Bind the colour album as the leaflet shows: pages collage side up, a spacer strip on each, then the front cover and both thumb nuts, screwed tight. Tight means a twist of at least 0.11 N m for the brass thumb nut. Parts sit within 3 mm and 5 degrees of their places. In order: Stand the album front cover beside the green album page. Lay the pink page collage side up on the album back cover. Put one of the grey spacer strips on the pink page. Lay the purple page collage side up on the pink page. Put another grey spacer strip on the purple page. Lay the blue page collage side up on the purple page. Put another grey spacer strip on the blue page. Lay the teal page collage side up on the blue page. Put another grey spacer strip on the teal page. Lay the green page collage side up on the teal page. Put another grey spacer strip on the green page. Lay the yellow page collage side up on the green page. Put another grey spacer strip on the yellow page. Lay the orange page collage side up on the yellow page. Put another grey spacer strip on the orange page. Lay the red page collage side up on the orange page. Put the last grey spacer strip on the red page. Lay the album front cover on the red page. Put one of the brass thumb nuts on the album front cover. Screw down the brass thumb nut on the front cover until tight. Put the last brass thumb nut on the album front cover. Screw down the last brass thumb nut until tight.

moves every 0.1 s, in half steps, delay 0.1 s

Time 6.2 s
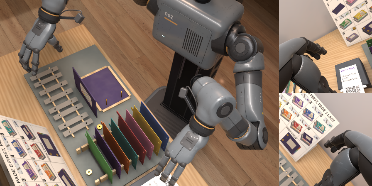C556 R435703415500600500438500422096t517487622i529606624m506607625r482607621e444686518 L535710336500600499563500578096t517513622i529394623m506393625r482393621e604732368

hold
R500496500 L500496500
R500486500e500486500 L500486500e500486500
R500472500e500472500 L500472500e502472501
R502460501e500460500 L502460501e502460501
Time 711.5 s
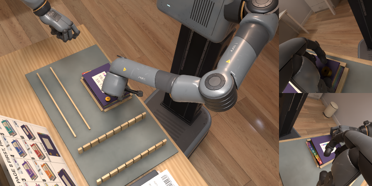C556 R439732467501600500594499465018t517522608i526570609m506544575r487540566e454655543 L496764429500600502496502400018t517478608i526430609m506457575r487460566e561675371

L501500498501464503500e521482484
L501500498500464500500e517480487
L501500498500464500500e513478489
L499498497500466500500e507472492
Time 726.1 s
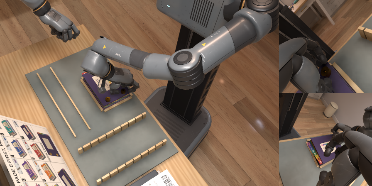C556 R439732468501600500594499465018t517522608i526570609m506544575r487540566e454655543 L498764429502600501407502464018t517478608i526429609m506457574r487460566e542676389

L499500502500468500500
L497498501500466500500e514498483
L497500501502466501500e515496481
L498500499500464500500e518498480
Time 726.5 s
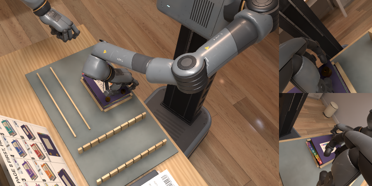C556 R439732467501600500594499465018t517522608i526570609m506544575r487540566e454655543 L498764429502600501418502443018t517478608i526429609m506457574r487460566e545676385

L500500500500464500500e521500480
L501500498502466501500e522498478
L501500498502466501500
L498498499500464500500
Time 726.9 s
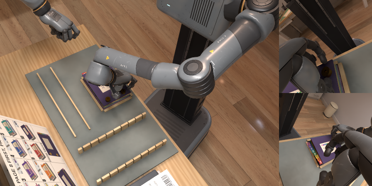C556 R439732468501600500594499465018t517522608i526570609m506544575r487540566e454655543 L497765429501600502433502425018t517478608i526429609m506457574r487460566e549676382

L498498499500464500500
L498500499500466500500
L498500499502466501500
L498500499502464501500e523492479
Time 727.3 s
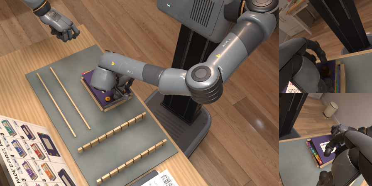C556 R439732468501600500594499465018t517522608i526570609m506544575r487540566e454655543 L497764429501600502455502411018t517478608i526429609m506457574r487460566e554676377

L499500497500464500500e521488480
L498498499500464500500e523490481
L500498500500466500500e524490482
L501500498502466501500e523490483
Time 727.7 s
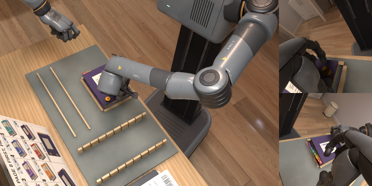C556 R439732468501600500594499465018t517522608i526570609m506544575r487540566e454655543 L496764428500600502485502401018t517478608i526429609m506457574r487460566e560673372

L499500497502466501500
L499500497500464500500
L500500500500464500500
L498500499500466500500
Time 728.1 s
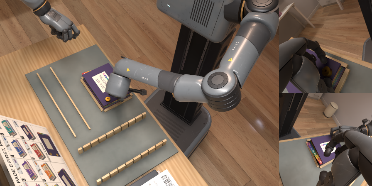C556 R439732468501600500594499465018t517522608i526570609m506544575r487540566e454655543 L496764428500600502508502400018t517478608i526429609m506457574r487460566e563671370

L500500500500466500500e508472491
L500500500499464502500
L499500497499464502500
L499500497500466500500
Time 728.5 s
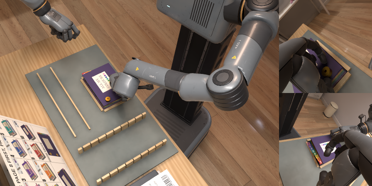C556 R439732468501600500594499465018t517522608i526570609m506544575r487540566e454655543 L496764428499600502537502407018t517478608i526429609m506457574r487460566e565663367

L501500498500470500500
L498500495499472502500e480452511
L502500501502474501500e510500494
L506500506503472499500e560566472
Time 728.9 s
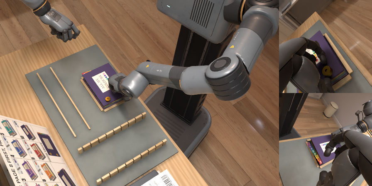C556 R439732468501600500594499465018t517522608i526570609m506544575r487540566e454655543 L496764427498600501555502416018t517478608i526429609m506457574r487460566e562656369

L504500500500466500500e588602467
L502500492499462502500e585602479
L499500493499464502500e573588493
L498500496499464502500e560578504
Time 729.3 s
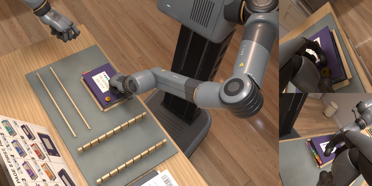C556 R440732467501600500594499465018t517522608i526570609m506544575r487540566e454655543 L497764427498600501573502432018t517478608i526429609m506457574r487460566e576672364

L497502501500464500500
L500502500500464500500
L501500498499466502500
L502500497499466502500
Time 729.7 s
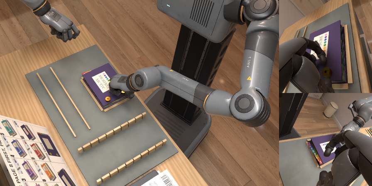C556 R439732468501600500594499465018t517522608i526570609m506544575r487540566e454655543 L496764427498600501590502457018t517478608i526429609m506457574r487460566e589690366

L503500499500464500500
L502500501500464500500
L500500500499464502500
L501502498499466502500
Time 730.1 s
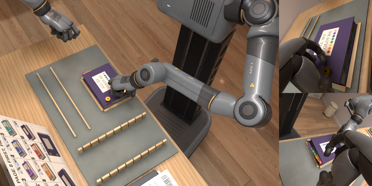C556 R439732468501600500594499465018t517522608i526570609m506544575r487540566e454655543 L497764426498600500598502482018t517478608i526429609m506457574r487460566e594700371

L503502499500466500500
L503500499500464500500
L503500499500464500500e501530523
L500498500497466501500
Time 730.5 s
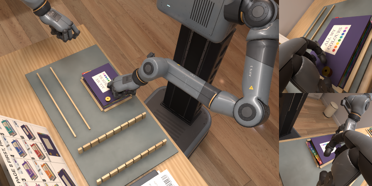C556 R439732467501600500594499465018t517522608i526570609m506544575r487540566e454655543 L497765426498600500600502509018t517478608i526429609m506457574r487460566e596707376

L500500500497466501500
L502500501500466500500
L503500499500466500500
L503500499498464499500
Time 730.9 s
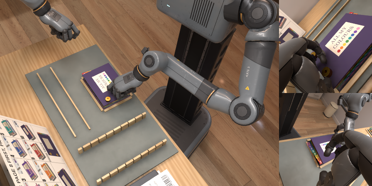C556 R439732468501600500594499465018t517522608i526570609m506544575r487540566e454655543 L497764426498600499595503532018t517478608i526429609m506457574r487460566e596712381

L502500501498464499500e486524529
L500500500500466500500e484522528
L500500500500466500500e485524531
L502500501500464500500e486524533
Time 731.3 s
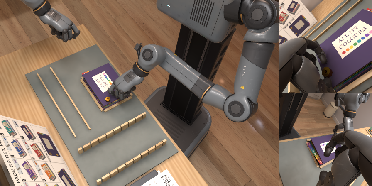C556 R439732468501600500594499465018t517522608i526570609m506544575r487540566e454655543 L498764426498600498581502558018t517478608i526429609m506457574r487460566e593719389

L502500501500464500500
L502500501498466499500
L502500501498466499500
L502500501500464500500
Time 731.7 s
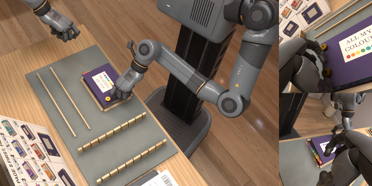C556 R439732468501600500594499465018t517522608i526570609m506544575r487540566e454655543 L498764426499600498563502578018t517478608i526429609m506457574r487460566e589724397

L502502501500468500500
L502500501498476499500
L502500501498484499500
hold
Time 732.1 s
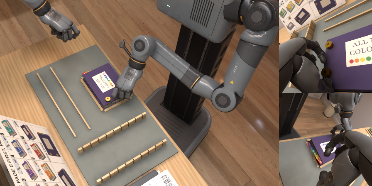C556 R439732468501600500594499465018t517522608i526570609m506544575r487540566e454655543 L498764426499600498546502589018t517478608i526429609m506457574r487460566e587726402

L500500500
hold
hold
Lt500495500i500505500
hold
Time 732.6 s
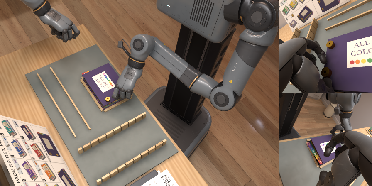C556 R439732468501600500594499465018t517522608i526570609m506544575r487540566e454655543 L498765426500600497544503590016t517477608i526431609m506457574r487460566e587727403

Li500505500
Li500505500
Lt500503499i500505500
Li500505500
